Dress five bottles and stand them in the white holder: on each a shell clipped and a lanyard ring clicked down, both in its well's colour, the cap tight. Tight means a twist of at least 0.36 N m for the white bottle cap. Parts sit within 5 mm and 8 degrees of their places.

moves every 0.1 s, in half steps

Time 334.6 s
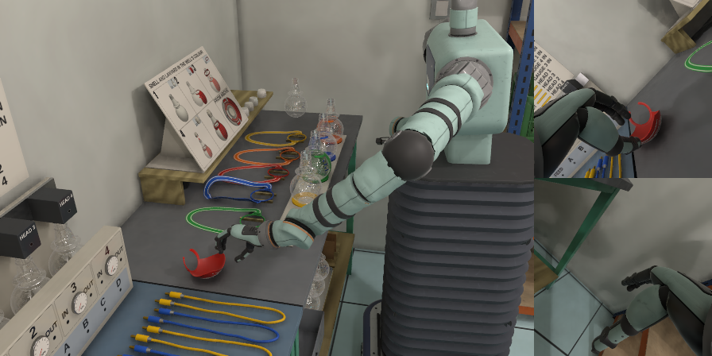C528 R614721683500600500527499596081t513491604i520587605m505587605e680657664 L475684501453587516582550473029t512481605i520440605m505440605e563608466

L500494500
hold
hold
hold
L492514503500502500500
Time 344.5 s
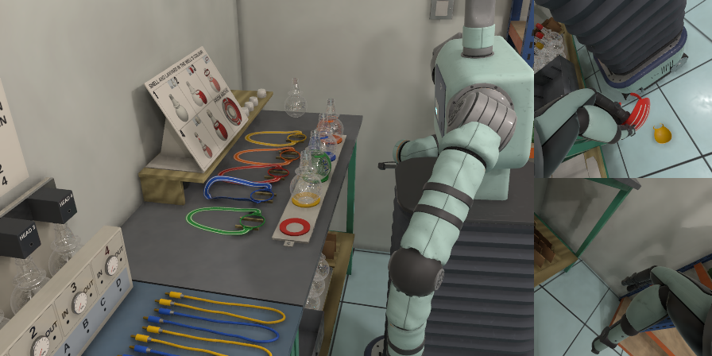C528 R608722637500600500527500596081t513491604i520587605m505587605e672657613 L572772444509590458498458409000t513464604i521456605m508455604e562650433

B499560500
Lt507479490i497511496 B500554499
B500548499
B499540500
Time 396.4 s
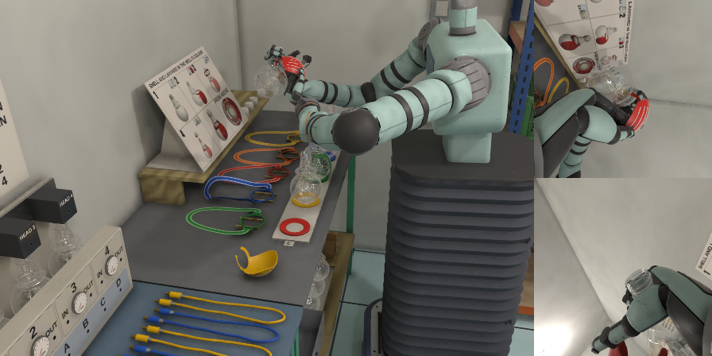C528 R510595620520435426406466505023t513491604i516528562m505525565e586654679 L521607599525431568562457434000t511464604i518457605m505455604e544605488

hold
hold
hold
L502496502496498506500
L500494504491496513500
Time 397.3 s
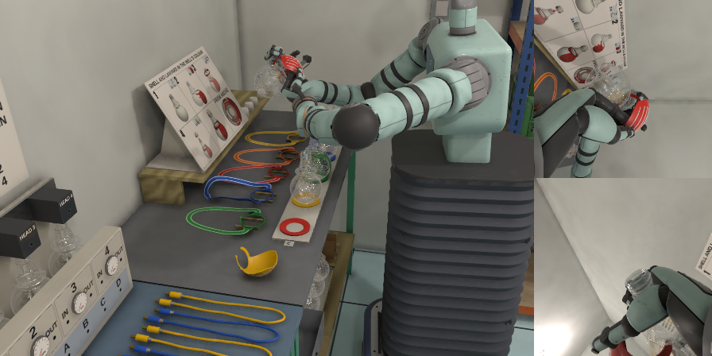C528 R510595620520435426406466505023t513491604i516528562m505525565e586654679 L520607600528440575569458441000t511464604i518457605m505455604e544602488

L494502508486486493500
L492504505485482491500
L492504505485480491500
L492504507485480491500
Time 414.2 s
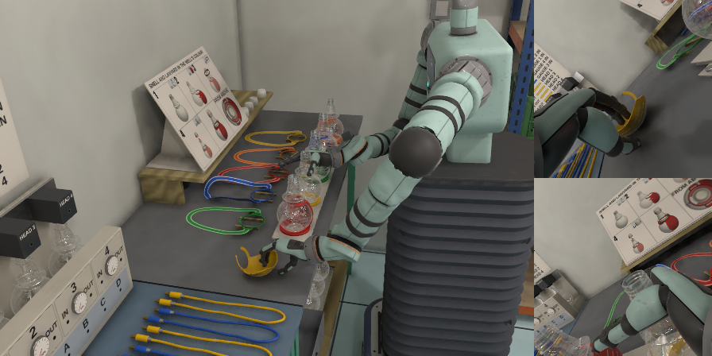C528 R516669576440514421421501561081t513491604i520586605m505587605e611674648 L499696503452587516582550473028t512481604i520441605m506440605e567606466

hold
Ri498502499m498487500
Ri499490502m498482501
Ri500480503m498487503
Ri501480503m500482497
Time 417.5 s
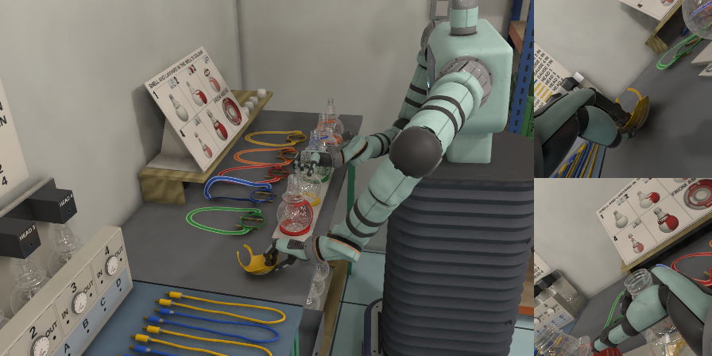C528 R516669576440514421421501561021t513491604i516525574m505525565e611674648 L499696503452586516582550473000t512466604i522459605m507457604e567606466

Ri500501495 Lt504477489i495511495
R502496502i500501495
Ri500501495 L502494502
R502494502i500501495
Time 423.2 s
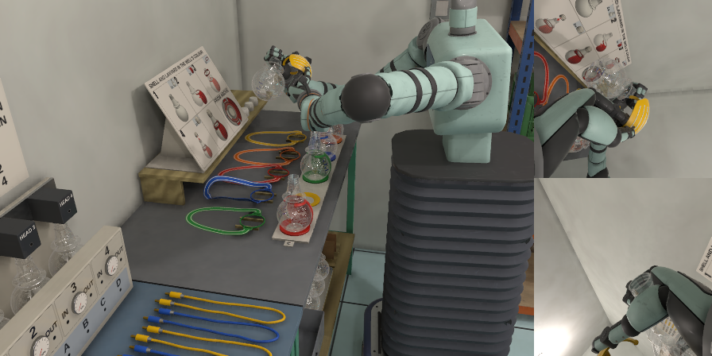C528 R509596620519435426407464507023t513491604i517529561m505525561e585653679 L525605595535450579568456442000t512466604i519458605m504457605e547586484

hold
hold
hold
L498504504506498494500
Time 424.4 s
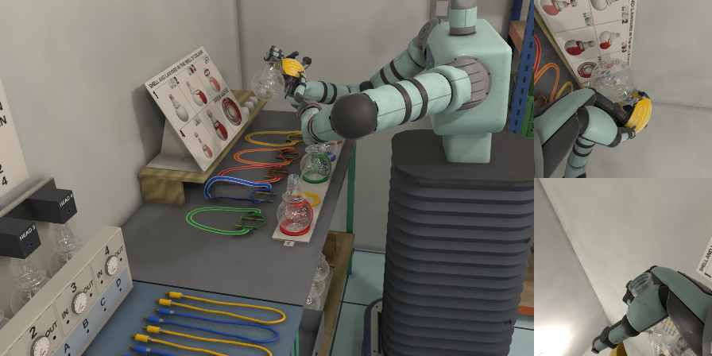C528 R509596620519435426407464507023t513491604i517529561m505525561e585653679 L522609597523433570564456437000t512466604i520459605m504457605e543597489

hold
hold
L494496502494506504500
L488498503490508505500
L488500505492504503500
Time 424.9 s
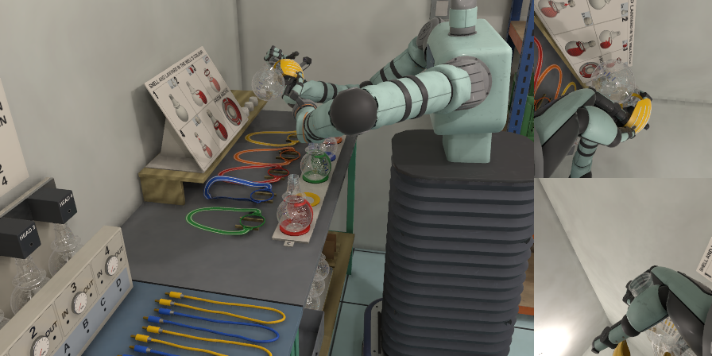C528 R509596620519435426407464507023t513491604i517529561m505525561e585653679 L520609597526436572563455437000t512466604i520459605m504457605e543595489

L492500507
L491502509496494498500
L491502509490488495500
L492502507486484493500
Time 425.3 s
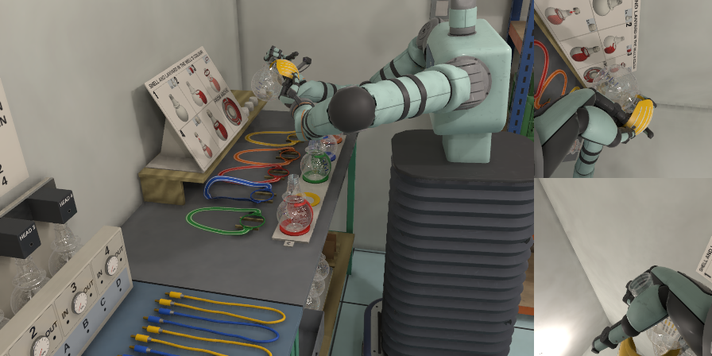C528 R509596620519435426407464507023t513491604i517529561m505525561e585653679 L517610599521440577565450443000t512467604i520459605m504457605e542594490

L492502507485482491500
L492502507485480489500
L492502507485480489500
L492504507485480491500
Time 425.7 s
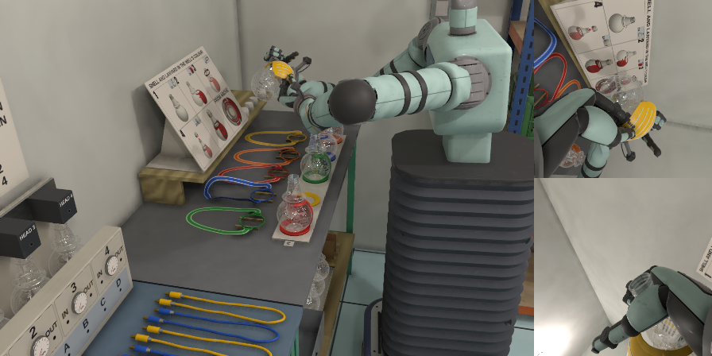C528 R509596620519435426407464507023t513491604i516529561m505525561e585653679 L514612601505448585568439459000t512467604i520459605m504457605e542590491

L494502508484482493500
L496500506490490495500
hold
hold
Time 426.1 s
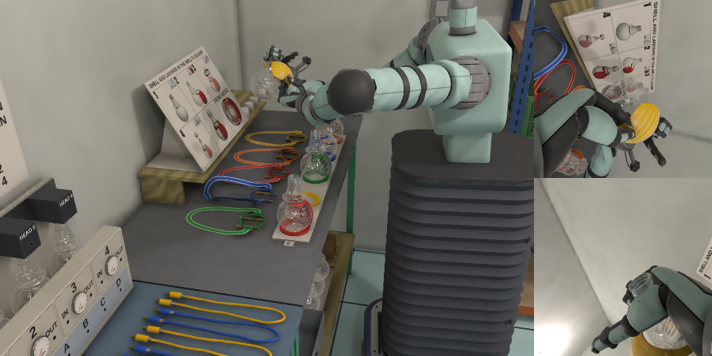C528 R509596620519436426407464507023t513491604i516529561m505525561e585652680 L513613602499453588568435466000t511467604i520459605m504457605e542586492

L496498502502500500500
L494500502502502502500
L492502503502502502500
L492504503504502502500
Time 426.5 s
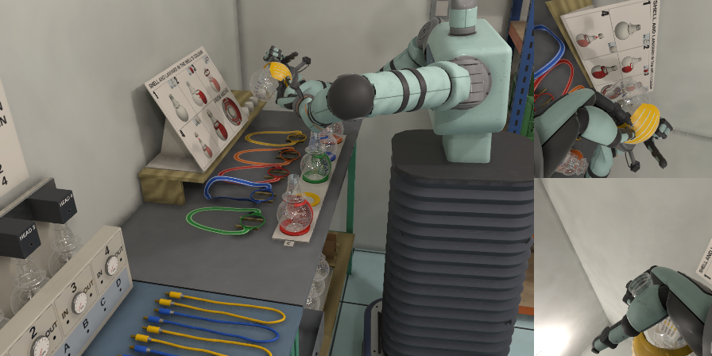C528 R509596620519436426407463507023t513491604i516529561m505526561e585652680 L512614602501451587568437464000t511467604i520459605m504457605e542589492

L492504503504504502500
L492504503
L492502501504502502500
L494502502506504502500
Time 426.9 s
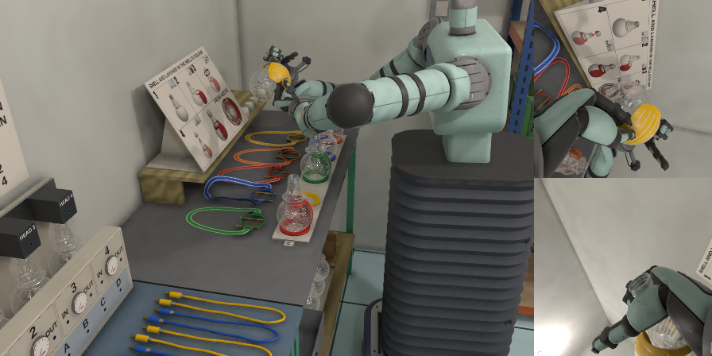C528 R509596620519436425407463507023t513491604i516529561m505526561e585652680 L511615602505449586568439460000t511468604i520459605m504457605e541593492

L492502499504506502500
L492502499504506502500
L494504500504504502500t508476489i495516492
L494502500504502502500
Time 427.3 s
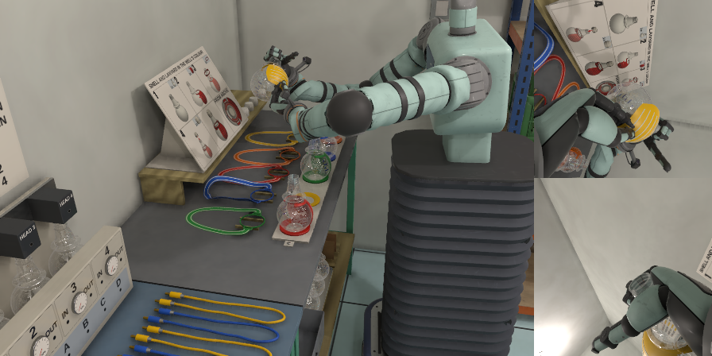C528 R509596620519436426407464507023t513491604i516529561m505526561e585653679 L509616601510446583567442454000t511467604i520459605m504456605e541596492

L498500500
hold
hold
L502498498500500502500t506482492i497512494m500507496
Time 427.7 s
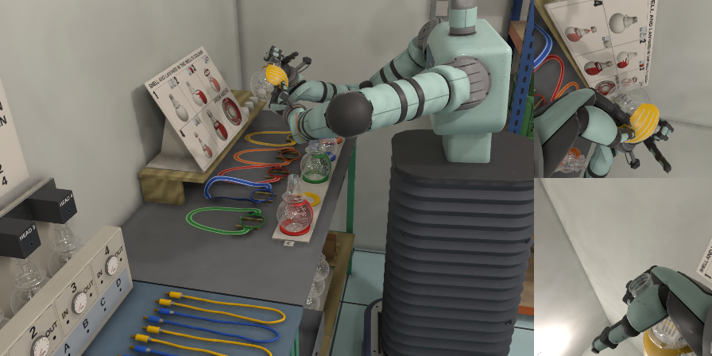C528 R509596620519436426407464508023t513491604i516529561m505526561e585653679 L509617601511445583567442453000t511467604i519458605m504457605e541597492

L504496498t502494498i499504498m500502499
L504496498t500501500i499500500m500499500
L504496496t500501500i499499500
Lt500502500i499499500m500498500
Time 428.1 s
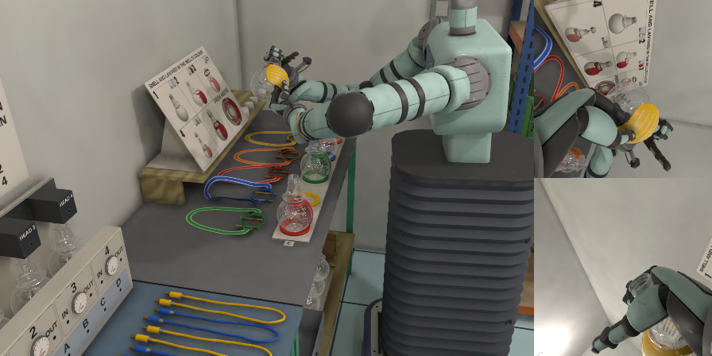C528 R509596620519435426407464508023t513491604i516529561m505526561e585653679 L509616600511445583567443453000t511469604i520456606m504455606e541597491

L504498498t500502500i500498500m500497500
L502502494t501504500i499494500m500494500
L499506492t502504500i500493499m500494499
L497508490t502502500i500493499m501494499
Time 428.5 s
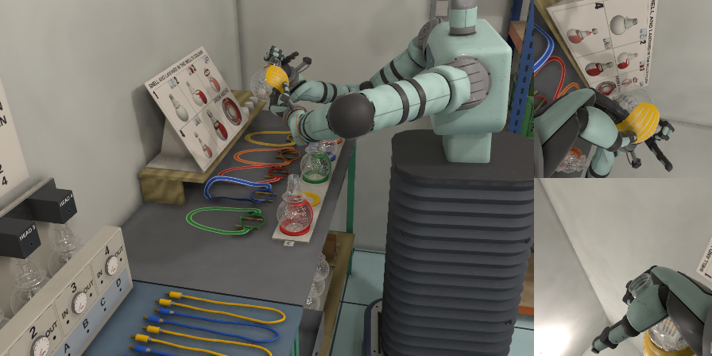C528 R509596620519435426407464508023t513491604i516529561m505526561e585653679 L509617599511445583567443453010t512473604i519450605m504451605e542597491

L495508488t501500500i501495499m501495499
L495510484
L497510482m501498500
L502510476i501500500
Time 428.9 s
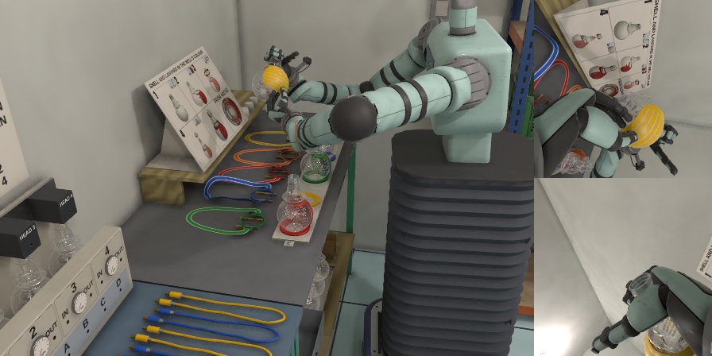C528 R509596620519435427407464508023t513491604i516529561m505525561e585653679 L507620596511445583567443453013t512472604i520446604m505446605e543598489

L504510472i500502500m500502500
L508508470i500503501m500503500
L510506471e511494485
L509502483e504492494
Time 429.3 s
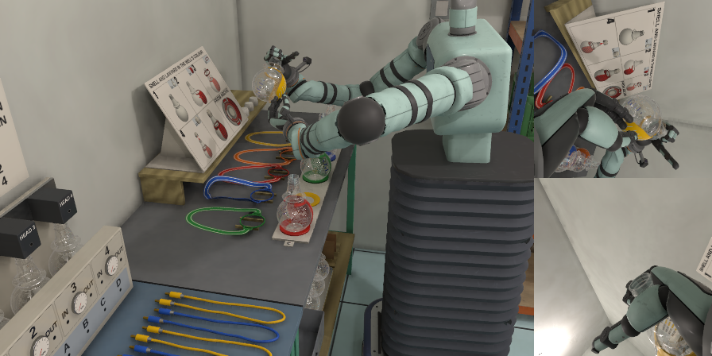C528 R509596620519435426407464507023t513491604i516529561m505525561e585653679 L508622589511445583567443453011t512472604i520449605m506449605e546598485

Le500496500
L502496502
hold
hold
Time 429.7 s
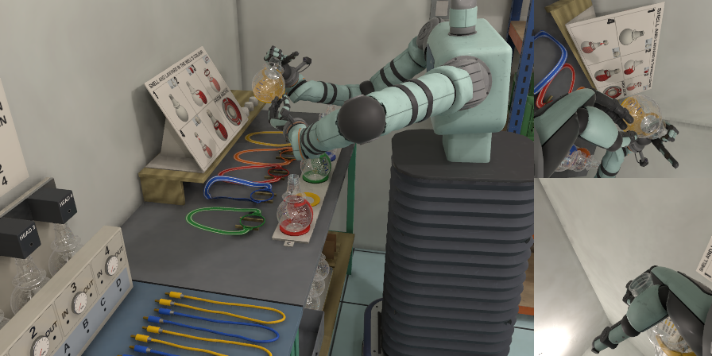C528 R509596620519435426407464507023t513491604i516529561m505525561e585653679 L509623589511445583567443453010t512472604i520449605m506449605e546597485

hold
hold
hold
R500496498506498494500 L502496498490498501500t500506500i500494500m500494500
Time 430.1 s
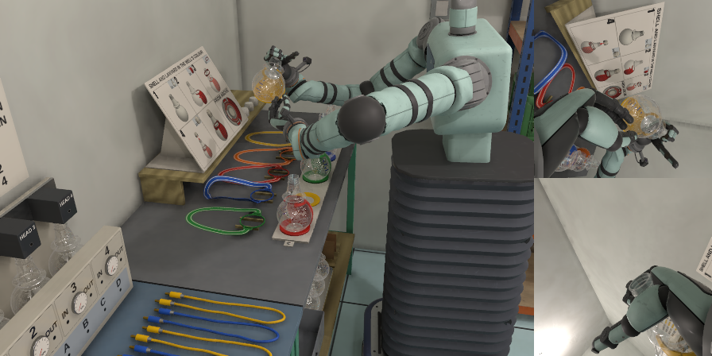C528 R509596619519435426407465507023t513491604i516529561m505525561e585653679 L509623589511446583567442454010t512472604i520449605m506449605e546597485

R498496494513498489500 L502496496480498505500t500512500i500488500m500488500
R495498488517498485500 L504498494473496508500t500517500i500483500m500484500
R491502479523498481500 L507500490469496508500t500519500i500482500m500482500
R494510468531500478500 L505502482465498508500t500519500i500482500m500482500
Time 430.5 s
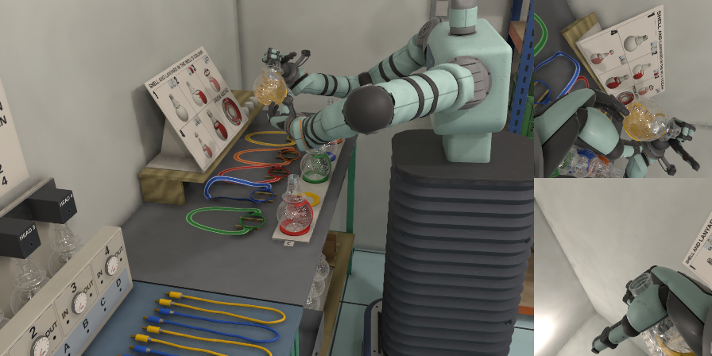C528 R507597615512446417403477501023t513491604i516529561m505525561e584647686 L509624587511466593572438469047t512490605i520431606m506431605e548591482

R499516458535500478500 L503508476463498510500t500519500i500482500m500482500
R509524452535502480500 L506514468461498510500t500516499i500486499m500484500
R517532449537504482500 L508520460459500509500i500491499m500490500
R523536451535506486500 L511524451459504509500
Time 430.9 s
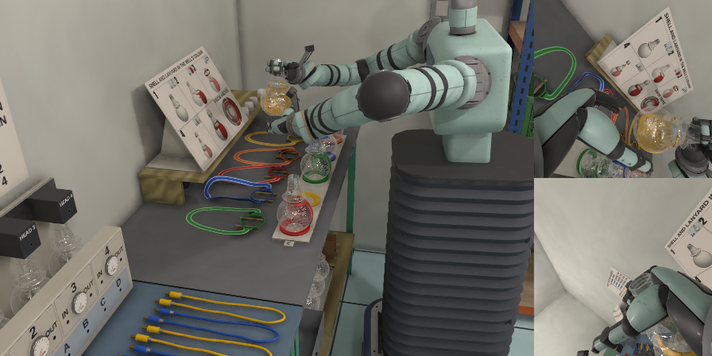C528 R508603605505466406401490499023t513491604i516529561m505526561e583638693 L509628580511492599576436486080t512507604i520415605m506414605e554583477

R525538455531506488500 L511528445459504509500e534504466
R525536459525506492500 L509530444463506508500e539538456
R520532463520508493500 L509528446470508506500
R520530465520510495500 L509526444474512506500
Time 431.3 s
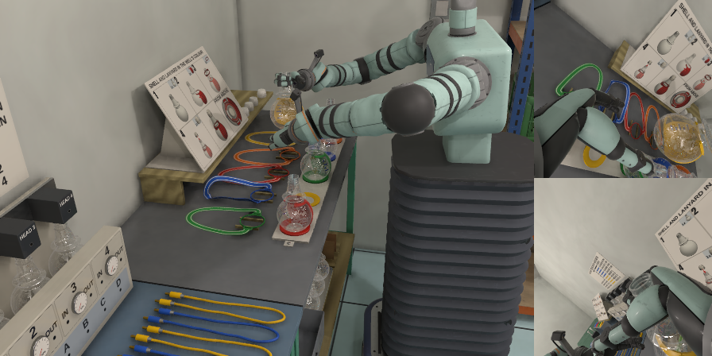C528 R513614595496486401400498504023t513491604i516529561m505526561e582636694 L511637566516522596580440500081t512509604i520413605m506412605e563587469

R522536463520510495500 L506530436473514508500
R520542461518512495500 L502528430473516510500
R519544459518516497500 L497524428473518510500
R517548459516520497500 L491520425475522512500
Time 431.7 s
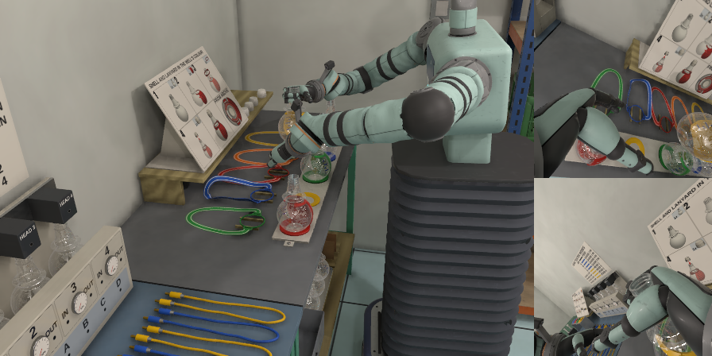C528 R516624586485500401401499515023t513491604i517529561m505526561e581643688 L511644549526542587584446501081t512509604i520413605m506412605e570588464

R515554457516524497500 L485514425477524517500
R511554459514528499500 L481510427477524519500
R506550466508530499500 L476506428477526523500
R504544472504530500500 L474500436478524525500
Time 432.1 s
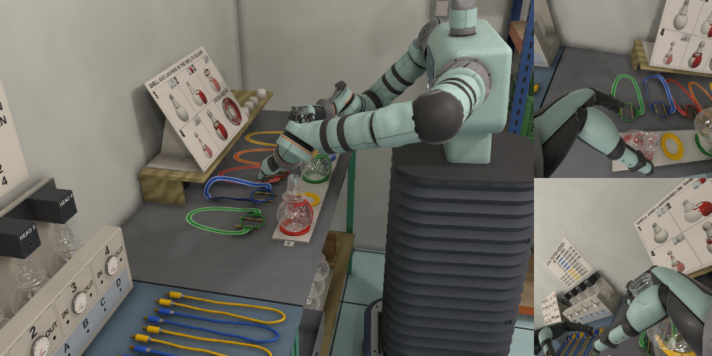C528 R517637577464509407407499536023t513491604i517529561m505526561e587658672 L506647532533561572591459492081t512509604i520413605m506412605e574588463

R501538480504528500500e551556417 L475496446480522525500
R501532486500526500500e553548421 L479496457480520525500
R505526490498524502500e551538429 L480494465480518525500
R504526494498520502500 L484494473483514523500
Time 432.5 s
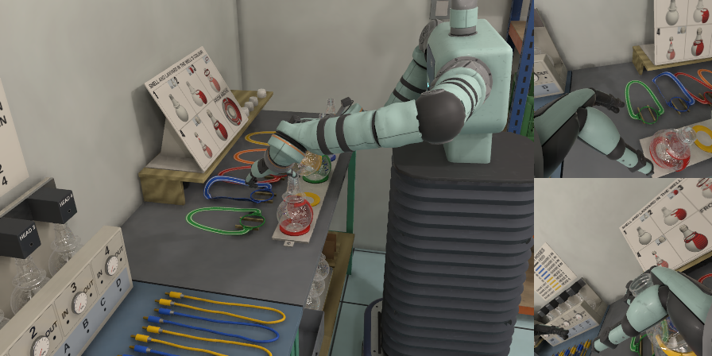C528 R517644575449509414414498551023t513491604i517529561m505526561e598669655 L501648523531575559595473484081t512509604i520413605m506412605e574588462

R502528498498516500500 L489494481485512521500
R502532500498510500500 L493494488487512519500
R504538502 L495494492487510517500
R504542502500502500500 L498496494487508517500
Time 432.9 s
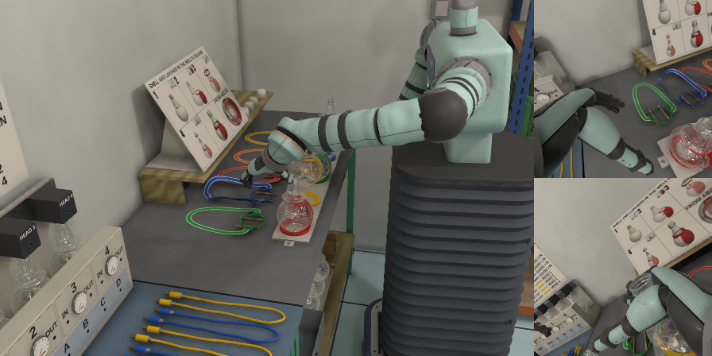C528 R516653574442508419418498558023t513491604i517529561m505526561e605672650 L499647518523586547596487477081t512509604i520413605m506412605e575587462

R502538502e512504499 L500494496489506515500
R502532502e506502502 L502494500491506513500
R502528502e506502500 L502496502493506512500
R502520502 L502498502496504508500
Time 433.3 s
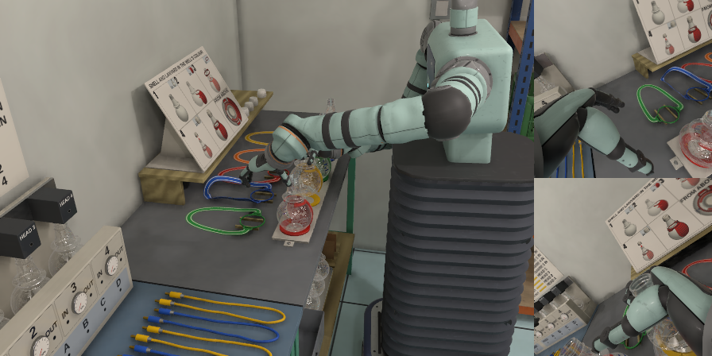C528 R516660574442508419419498558023t513491604i517529561m505526561e608673650 L498647518516590540596495473081t512509604i520413605m506412605e576586462

hold
hold
hold
R502506502
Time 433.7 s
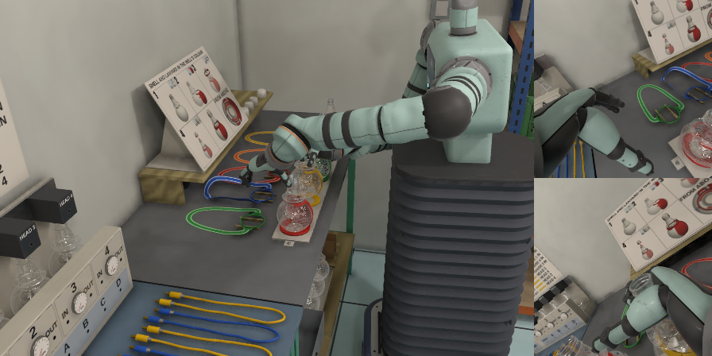C528 R516661574442508419419498558023t513491604i517529561m505526561e608673650 L498647518516590540596495473081t512509604i520413605m506412605e576586462

R502514502
R502514500
R502514502
R502512502
